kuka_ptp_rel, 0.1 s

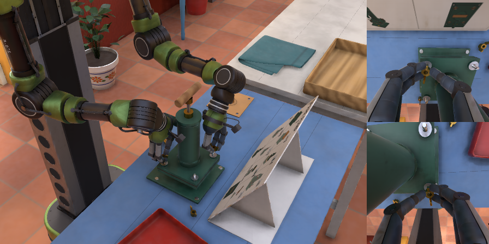R joints -13 -5 105 42 -89 105, 420 -58 877, 0 5 -100, 3 -100 -5, 7, tips 0 -12 145, 12 11 146, -12 14 147. L joints -12 14 83 40 -91 100, 536 55 877, 0 0 -100, -8 -100 0, 7, tips 0 11 145, 12 -11 146, -12 -15 146. Torso joints 710. Base. Camera 953 -738 1737, -43 64 -64, 84 55 -1

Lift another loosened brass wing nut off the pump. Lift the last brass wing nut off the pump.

R: PTP_REL {A1 2.37, A2 -0.48, A3 0.05, A4 0.69, A5 -1.12, A6 -1.38}
R: GRIP(0.0)
L: PTP_REL {A1 1.01, A2 0.25, A3 -0.71, A4 -0.25, A5 1.51, A6 1.18}
L: GRIP(0.0)
